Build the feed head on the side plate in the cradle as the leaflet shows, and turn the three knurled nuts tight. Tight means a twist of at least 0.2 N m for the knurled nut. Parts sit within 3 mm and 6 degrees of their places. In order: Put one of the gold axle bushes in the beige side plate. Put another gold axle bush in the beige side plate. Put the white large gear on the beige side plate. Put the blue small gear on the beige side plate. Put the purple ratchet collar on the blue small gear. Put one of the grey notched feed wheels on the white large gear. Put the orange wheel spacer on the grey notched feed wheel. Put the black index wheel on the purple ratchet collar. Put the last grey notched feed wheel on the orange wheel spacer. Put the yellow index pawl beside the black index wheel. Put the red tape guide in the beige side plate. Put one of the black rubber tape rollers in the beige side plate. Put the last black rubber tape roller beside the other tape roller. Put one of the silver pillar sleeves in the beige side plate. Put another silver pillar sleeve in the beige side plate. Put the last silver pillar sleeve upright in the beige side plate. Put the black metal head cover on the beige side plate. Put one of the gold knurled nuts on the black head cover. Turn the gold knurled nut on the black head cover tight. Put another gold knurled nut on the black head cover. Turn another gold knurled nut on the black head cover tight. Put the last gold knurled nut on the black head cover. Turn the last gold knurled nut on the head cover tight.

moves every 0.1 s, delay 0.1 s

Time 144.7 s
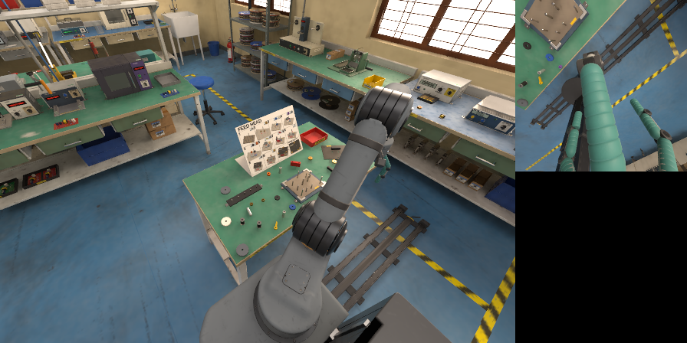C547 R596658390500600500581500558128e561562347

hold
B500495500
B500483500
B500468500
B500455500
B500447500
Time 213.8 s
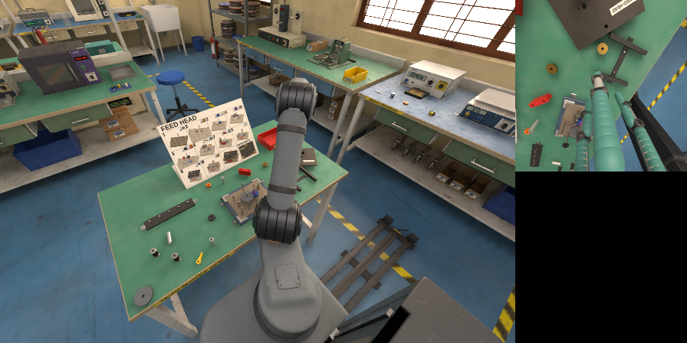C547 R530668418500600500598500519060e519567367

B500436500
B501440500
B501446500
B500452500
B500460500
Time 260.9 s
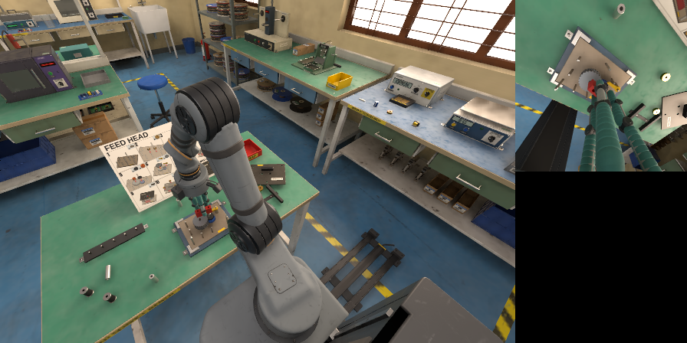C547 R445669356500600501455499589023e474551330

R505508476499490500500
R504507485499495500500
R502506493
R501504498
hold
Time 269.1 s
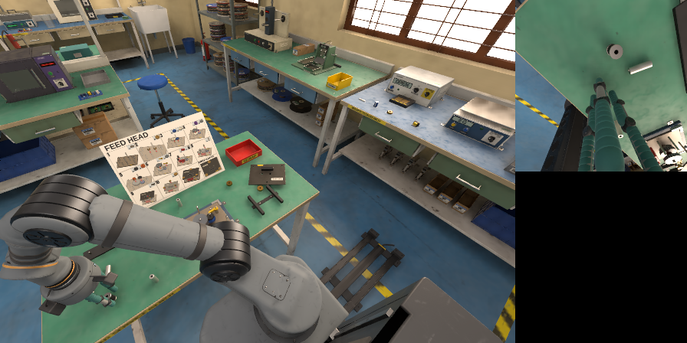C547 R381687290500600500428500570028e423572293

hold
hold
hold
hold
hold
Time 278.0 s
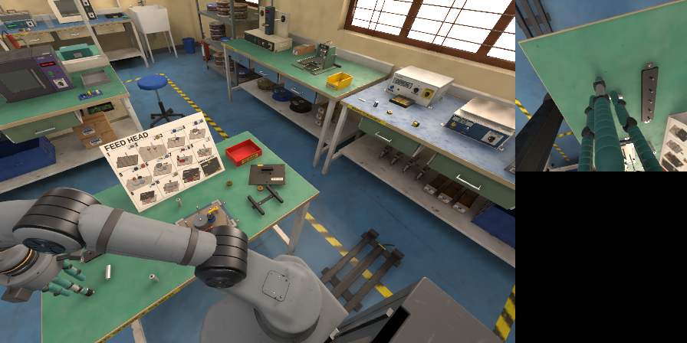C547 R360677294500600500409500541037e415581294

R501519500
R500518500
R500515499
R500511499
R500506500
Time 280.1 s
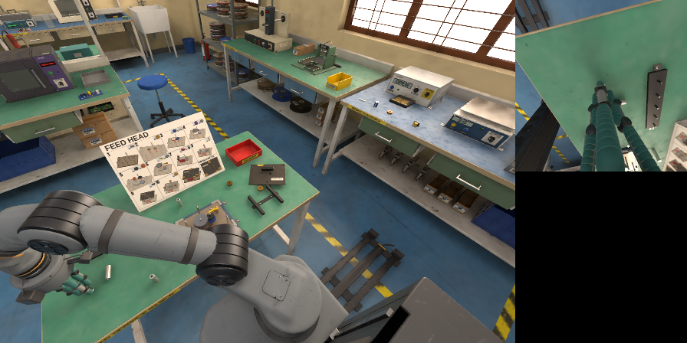C547 R362683295500600500409500541019e415583296

R538484533
R541487534
R542490534
R543492535
R543493536
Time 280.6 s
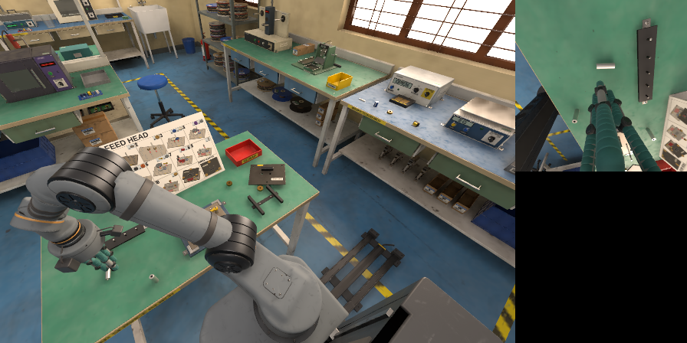C547 R381675312499600500409499541019e430568307

R542494536
R541494535
R541494534
R542494535
R541495535
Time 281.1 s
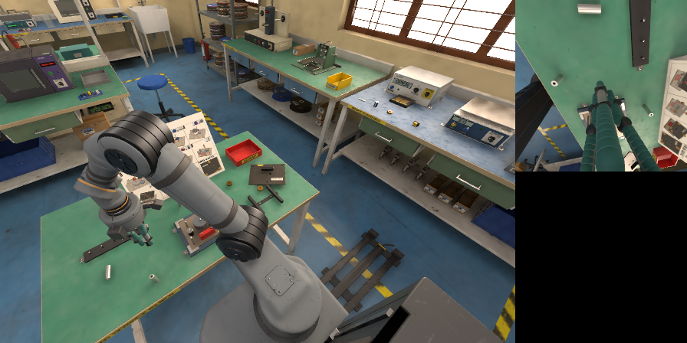C547 R404672331499600500409500541019e448559320

R540496534
R537497532
R529498524
R521501517
R511503510
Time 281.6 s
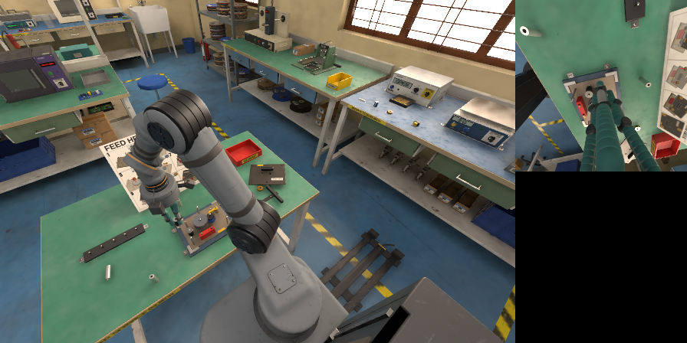C547 R424670348500600500409500541019e462556329

R505505505
hold
hold
hold
R500500500
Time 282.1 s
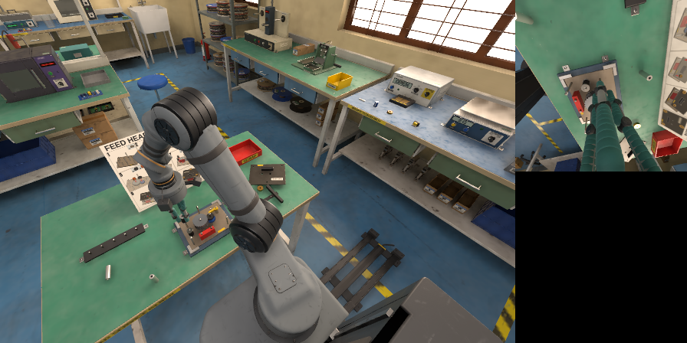C547 R427671351500600500409500541019e464556331

hold
R500501501
R499502501
R499504500
R499505500
R500506500
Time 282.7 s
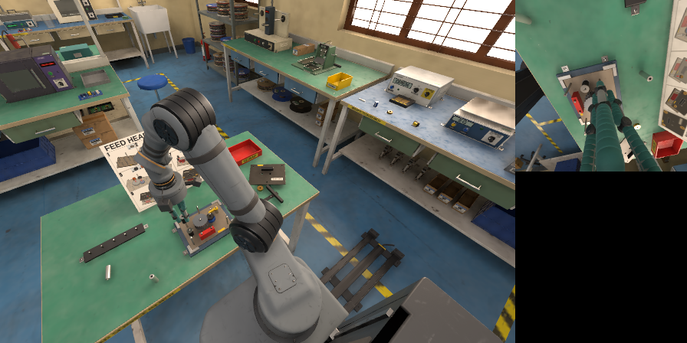C547 R427672351500600500409500541019e463556331

R500506500
R500505500
R500505500
R500506500
R500506500
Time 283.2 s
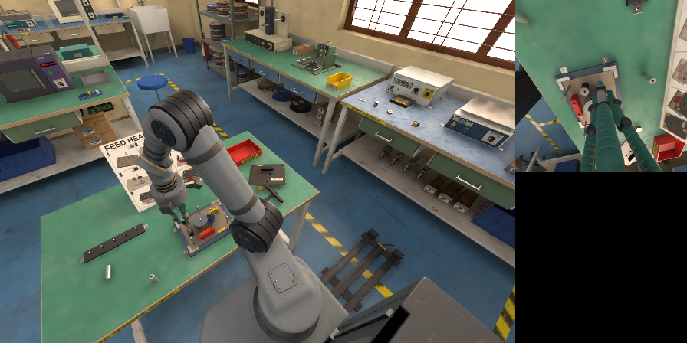C547 R427676351500600500409500541019e461558332

R500505500
R500505500
R500505500
R500505500
R500505500
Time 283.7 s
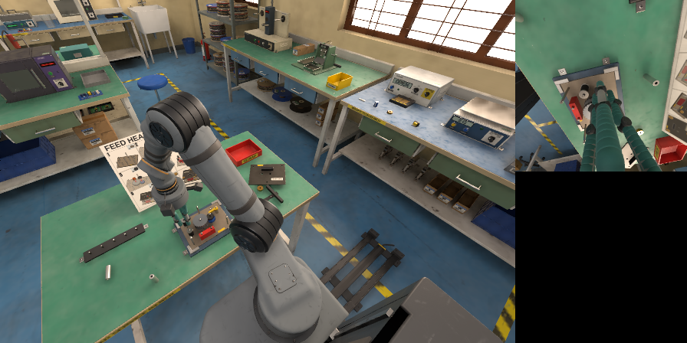C547 R427679351500600500409500541019e459559333

R501505500
R500505500
R500506500
R500506500
R500505500
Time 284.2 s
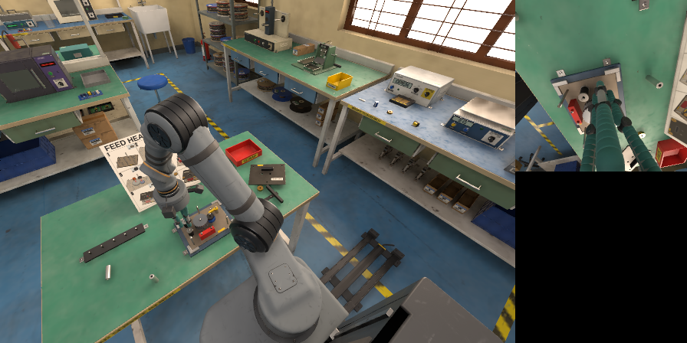C547 R427682351500600500409500541019e458560334

R500505500
R500505500
hold
hold
R500500500
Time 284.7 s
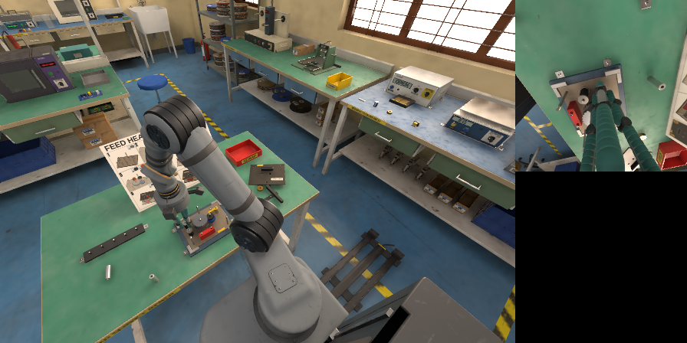C547 R427683351500600500409500541019e456561335

hold
hold
hold
R500500500500500500514
R500500500500500500507
hold
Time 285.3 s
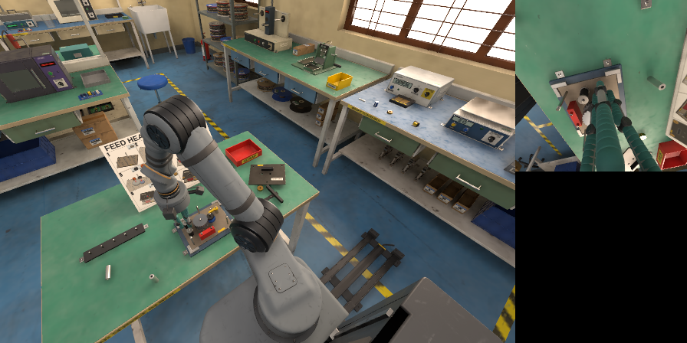C547 R427683351500600500409500541020e457561335

hold
hold
R499493501
R499484503
R495475512500502500500
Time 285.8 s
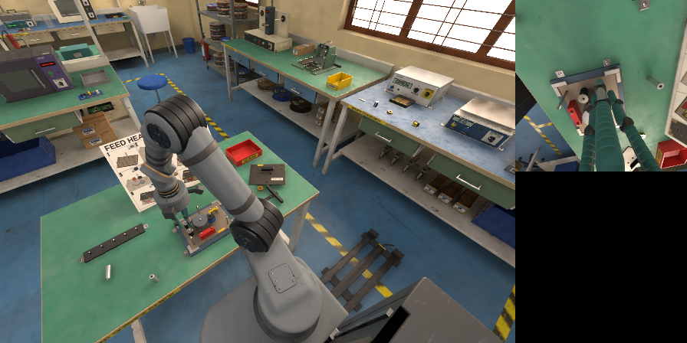C547 R427681351500600500409500541026e457561334

R490472523500505500503
R483481534500507500500
R478494543500508500504
R476505546500507500500
R477510544500507500500
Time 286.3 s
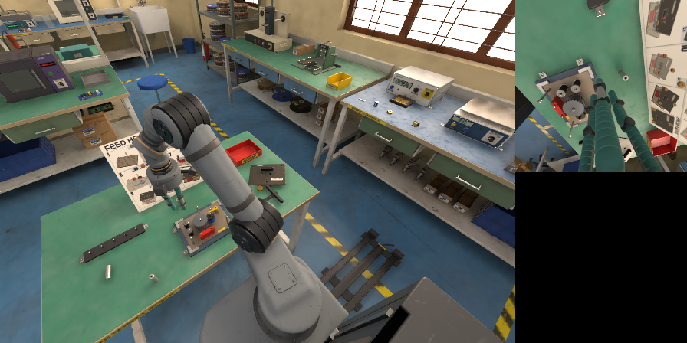C547 R419672368500600500414500550030e458562339

R483512533501506500500
R490511521
R495507510501501501500
hold
hold
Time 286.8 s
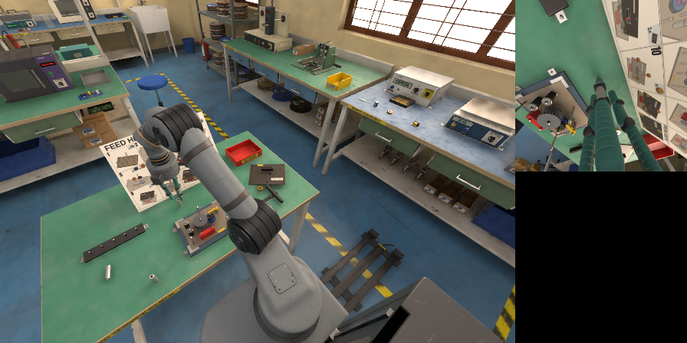C547 R413677380500600499417501556030e451573348

hold
R499506497
R498512495
R499516496
R499516498
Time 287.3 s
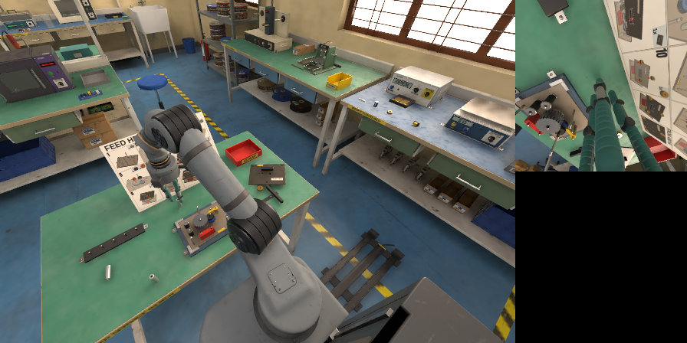C547 R412679379500600500417500556030e450573348

R500513500
R500510500
R500505501
hold
R501500500
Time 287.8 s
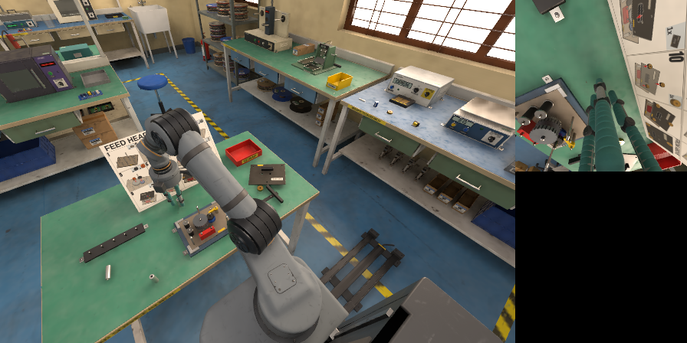C547 R412686379500600500417500556030e449576349

R501500500500500500477
R500500500
hold
hold
hold
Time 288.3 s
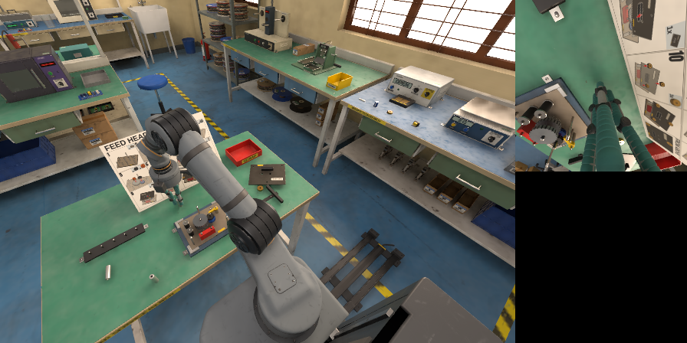C547 R412686379500600500417500556016e449576350

hold
hold
hold
hold
hold
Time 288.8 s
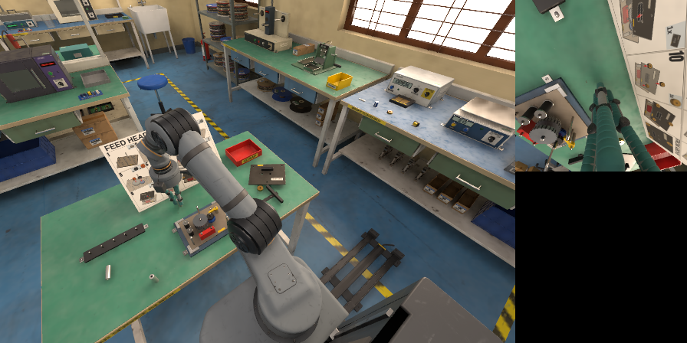C547 R412686379500600500417500556013e449576350

R503493498
R507485496
R516478491
R525475487
R530472484
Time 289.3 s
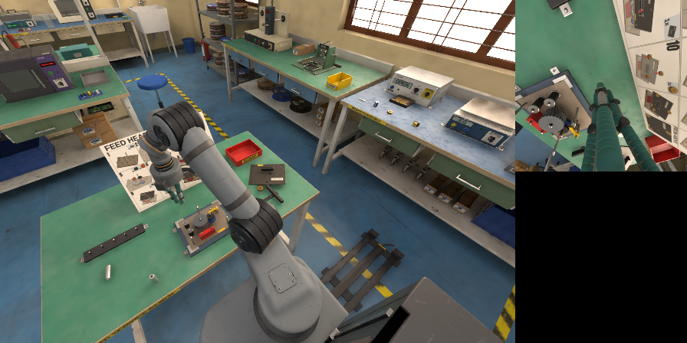C547 R417679376499600500417499556013e453571347

R532472482
R532476482
R529480483
R522486487
R515493492
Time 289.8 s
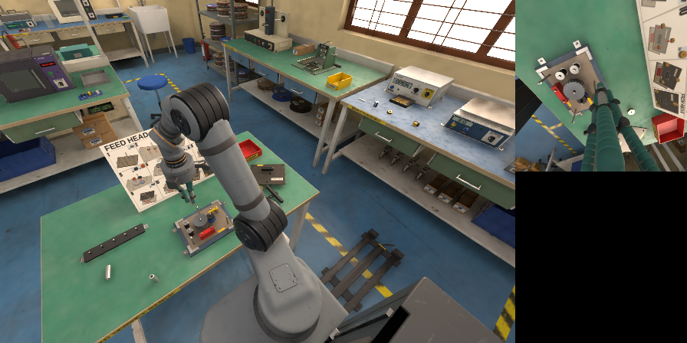C547 R433666368499600501417499556013e468557338

R508499496
R504502498
hold
hold
R500501500
hold
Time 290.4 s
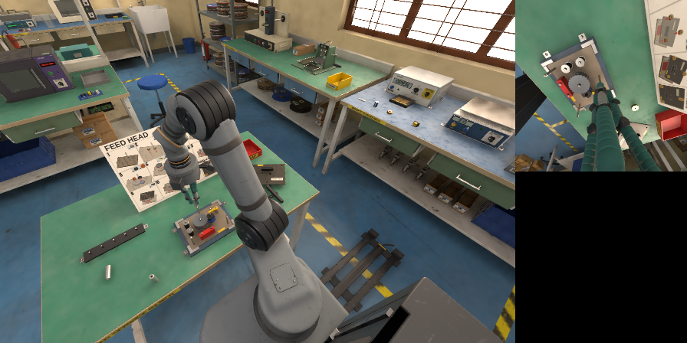C547 R436665366500600500417500556013e472555336

hold
R500501500
R500502500
R500504501
R499505501
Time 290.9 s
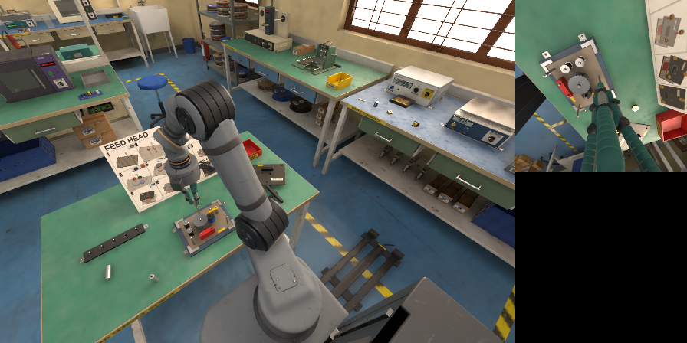C547 R436666366500600500417500556013e472555337

R499506500
R500506500
R500506500
R500505501
R500505500
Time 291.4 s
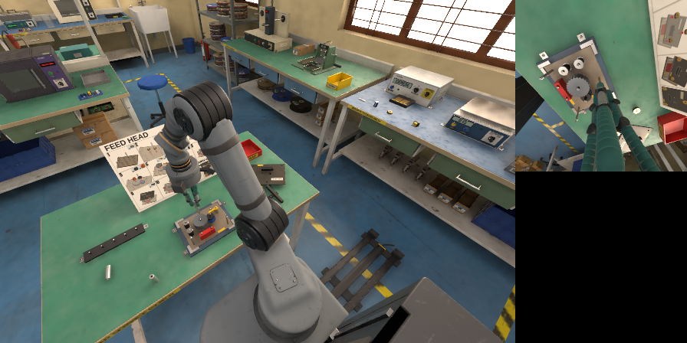C547 R436669366500600500417500556013e470556338

R500506500
R500506500
R500506500
R500505500
R500506500
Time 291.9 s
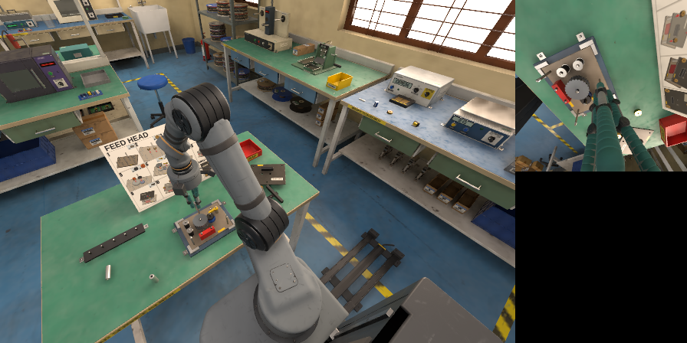C547 R436672366500600500417500556013e469557339

R500506500
R500505500
R500505500
R500505500
R500506500
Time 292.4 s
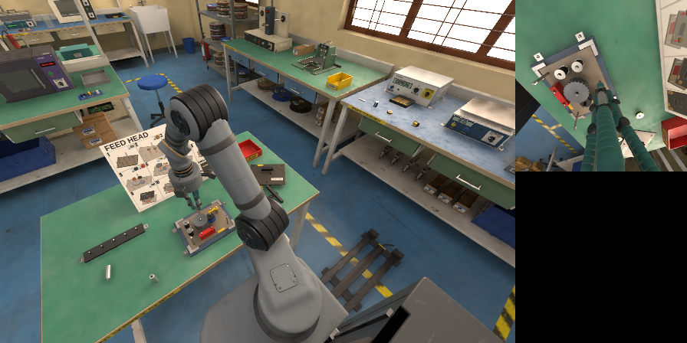C547 R436675366500600500417500556013e467558340

R500506500
R500506500
R500505501
R500505500
R500505500
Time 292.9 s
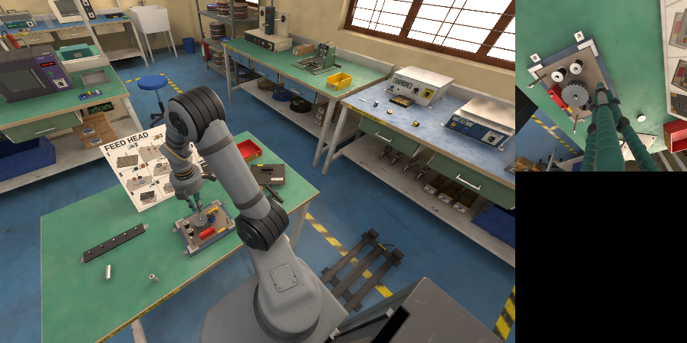C547 R436679366500600500417500556013e466560342

R500506500
R500506500
R500506500
R500505500
R500503500
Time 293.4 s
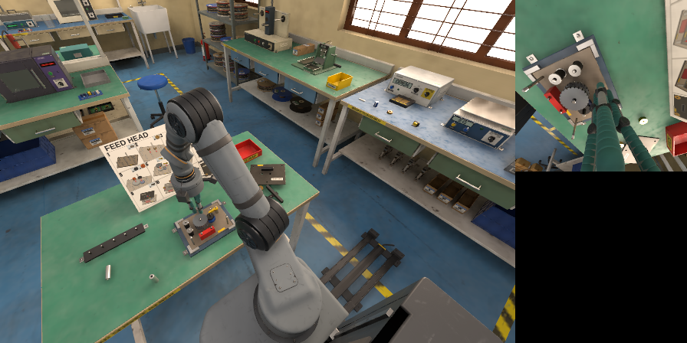C547 R436682366500600500417500556013e464561343

hold
hold
R500500500
hold
hold
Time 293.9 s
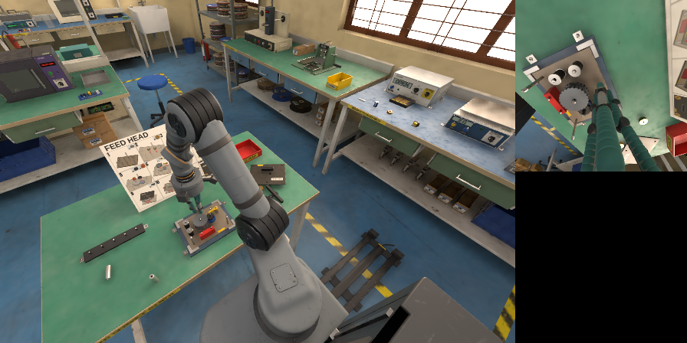C547 R436682366500600500417500556013e464561343

hold
R500500500500500500514
R500500500500500500507
hold
hold
R500497500
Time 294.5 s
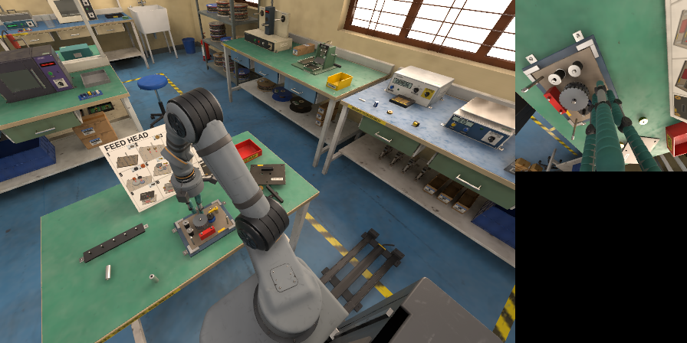C547 R436682366500600500417500556020e464561343

R500490500
R499479500
R499466499
R497464491500500500504
R490478474
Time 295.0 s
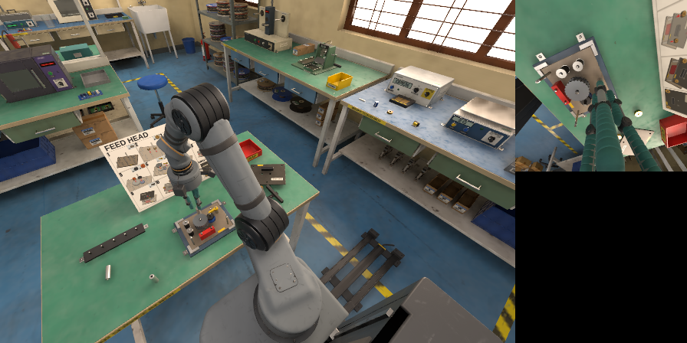C547 R436671365499600500417499556020e469557339

R484494459500500499503
R480503453
R480506452
R481507453
R482506454499500500504
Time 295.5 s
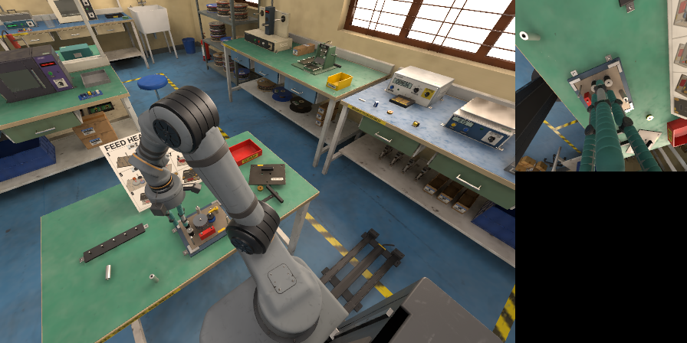C547 R427669343500600501417500556024e466553326

R481506453
R481506453499500500505
R481507453
R482508455
R483508457
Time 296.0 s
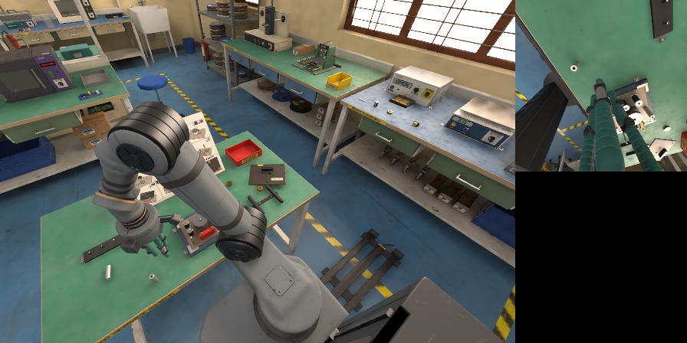C547 R417672318500600500417500556029e456554313

R485508464
R489509475
R494507486500500501504
R498504495
R500501499
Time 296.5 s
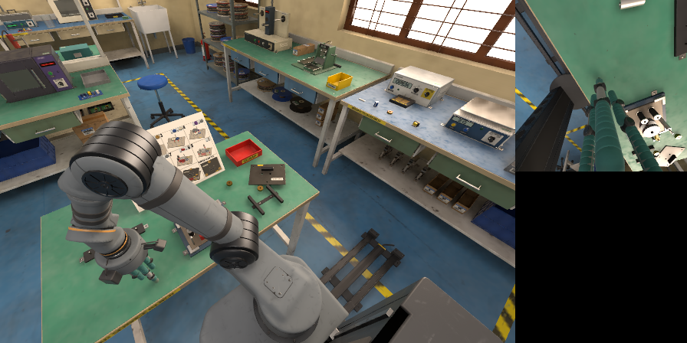C547 R411677303500600501417500556031e447556304

hold
hold
hold
hold
R501506500500500500503
R501512499500500500503
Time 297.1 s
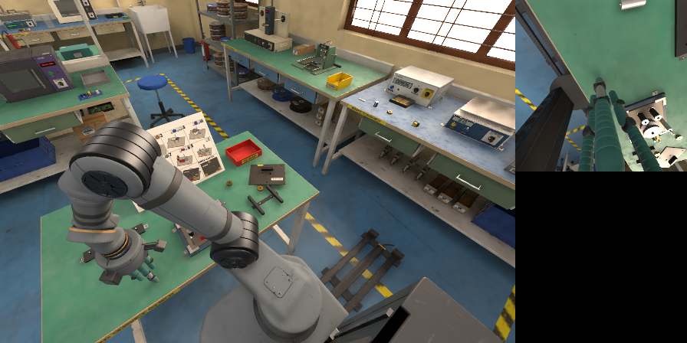C547 R411677303500600500417500556033e447556304

R501516499500500500503
R500516500500500500494
R500513501
R500510501
R500505500
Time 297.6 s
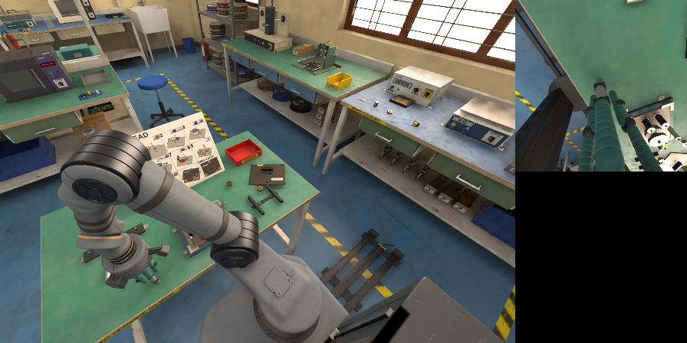C547 R411684303500600500417500556030e441560303

hold
hold
R500500500500499500477
hold
hold
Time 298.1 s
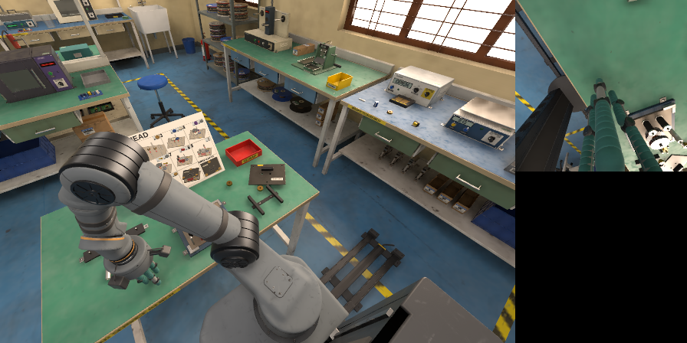C547 R411686303500600500417500556030e440560304

hold
hold
hold
hold
hold
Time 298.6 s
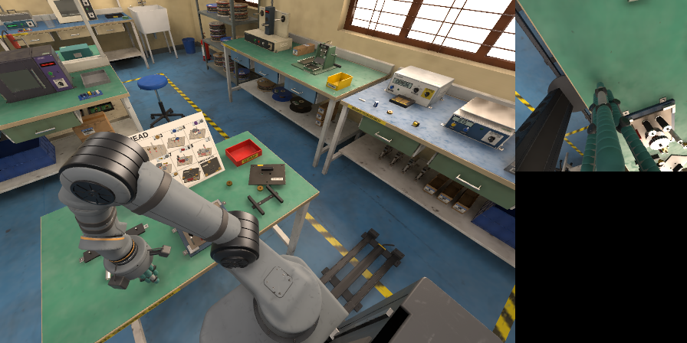C547 R411686303500600500417500556013e440560304

hold
hold
R501492501
R503483504
R511476512
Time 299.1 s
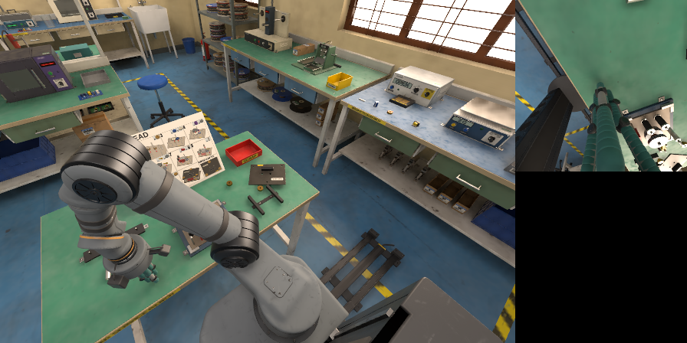C547 R412683304500600500417500556013e442560304

R518473521
R524475529
R528479533
R530482535
R530484534
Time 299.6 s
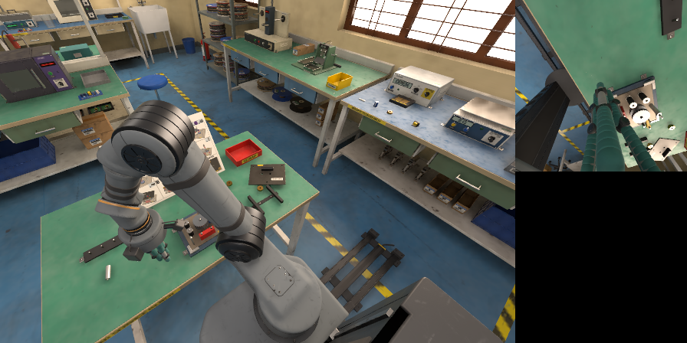C547 R423670317499600500417499556013e459552311

R528487532
R524489529
R519493523
R513498515
R507502509
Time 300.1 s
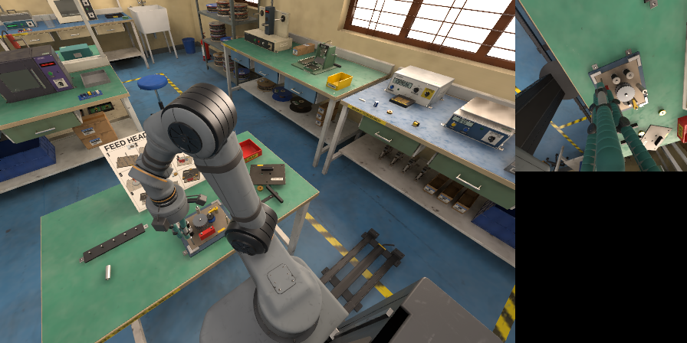C547 R436665332499600500417500556013e474549318

R503504504
hold
hold
hold
R500500500
R500502500
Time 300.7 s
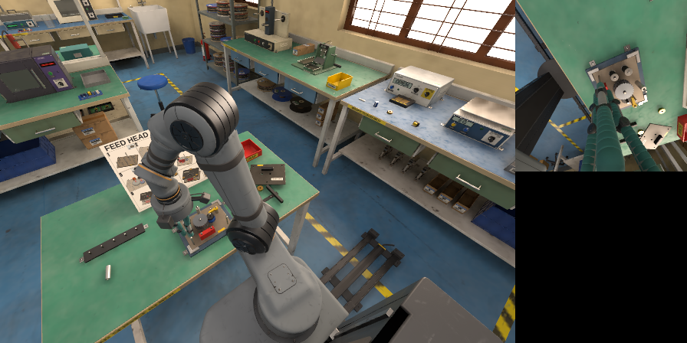C547 R437666334500600500417500556013e475549319

R500503500
R500505499
R500505499
R500505500
R500505500
